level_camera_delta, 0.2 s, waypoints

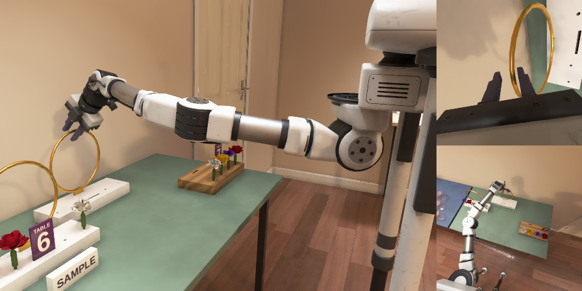R -458 281 1106, -61 74 29, 67 67 -32, 32. Base. Camera 1342, 1 27 96, 100 -2 0

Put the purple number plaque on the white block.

R502497499500500500500 B500500500
